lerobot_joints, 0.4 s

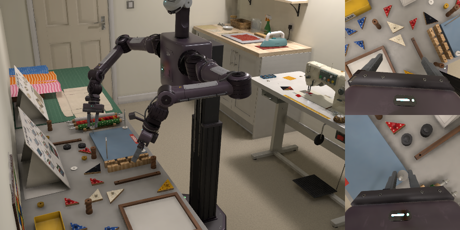R joints 75 65 -105 99 -40 3 -120, 485 -244 71, 21 39 -90, 87 -49 -1, 31. L joints 76 100 -84 122 -58 1 -98, 414 378 214, 37 -21 -91, -50 -87 0, 110. Torso joints 800. Base. Camera 818 1696 997, -36 -84 -41, -92 39 1
{"right_j1.pos": 75.5, "right_j2.pos": 65.1, "right_j3.pos": -105.4, "right_j4.pos": 98.9, "right_j5.pos": -39.6, "right_j6.pos": 3.3, "right_j7.pos": -120.2, "right_grip.pos": 28, "left_j1.pos": 75.9, "left_j2.pos": 100.2, "left_j3.pos": -83.6, "left_j4.pos": 122.4, "left_j5.pos": -57.6, "left_j6.pos": 1.3, "left_j7.pos": -97.9, "left_grip.pos": 100, "t1.pos": 800.4, "forward.pos": 0.0, "left.pos": 0.0, "turn_left.pos": 0.0}

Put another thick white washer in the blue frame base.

{"right_j1.pos": 73.1, "right_j2.pos": 62.0, "right_j3.pos": -108.8, "right_j4.pos": 94.7, "right_j5.pos": -33.9, "right_j6.pos": 3.1, "right_j7.pos": -121.6, "right_grip.pos": 41, "left_j1.pos": 75.9, "left_j2.pos": 100.3, "left_j3.pos": -83.6, "left_j4.pos": 122.4, "left_j5.pos": -57.6, "left_j6.pos": 1.4, "left_j7.pos": -97.9, "left_grip.pos": 100, "t1.pos": 800.5, "forward.pos": 0.0, "left.pos": 0.0, "turn_left.pos": 0.0}
